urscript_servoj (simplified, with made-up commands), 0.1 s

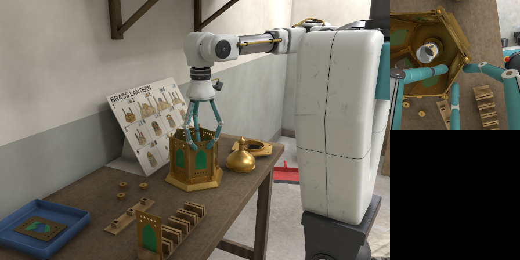R joints 96 59 -94 132 91 -88 -71, 460 -213 145, 0 0 -100, -80 59 0, 31, tips 0 -21 199, 19 11 199, -19 11 200. Torso joints 350. Base. Camera -82 499 511, 59 -74 -33, -79 -62 -1
servoj([1.6733, 1.0360, -1.6455, 2.2982, 1.5808, -1.5362, -1.2455])
rq_move(209)
set_thumb([0.000, -0.021, 0.199])
set_index([0.019, 0.011, 0.199])
set_middle([-0.019, 0.011, 0.200])
set_torso([0.350])
set_base([0.000, 0.000, 0.0000])

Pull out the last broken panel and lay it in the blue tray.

servoj([1.7129, 1.0328, -1.6138, 2.3006, 1.6336, -1.5757, -1.2309])
rq_move(211)
set_index([0.019, 0.011, 0.200])
set_middle([-0.018, 0.010, 0.199])
set_base([0.000, 0.000, 0.0003])
